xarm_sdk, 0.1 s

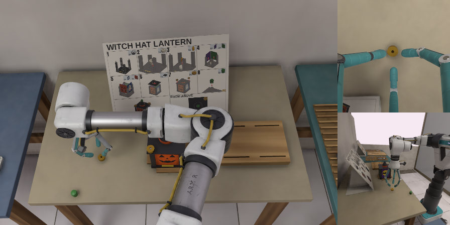R 515 15 59, 0 0 -100, 46 89 0, 33, tips 0 -23 199, 20 11 199, -20 11 199. Base. Camera 8 -271 1048, 55 4 -83, 1 -100 -4
arm.set_servo_cartesian([514.7, 14.9, 58.9, 180.0, 0.0, 152.7])
arm.set_gripper_position(160)
arm.move_thumb(0.0, -22.8, 199.2)
arm.move_index(20.2, 11.0, 199.4)
arm.move_middle(-19.7, 11.4, 199.5)
base.move(0.0, 0.0, 0.0)

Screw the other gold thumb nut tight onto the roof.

arm.set_servo_cartesian([514.2, 14.2, 51.9, 180.0, 0.0, 152.6])
arm.set_gripper_position(179)
arm.move_thumb(0.0, -26.8, 199.2)
arm.move_index(23.2, 13.0, 199.4)
arm.move_middle(-22.7, 13.4, 199.5)
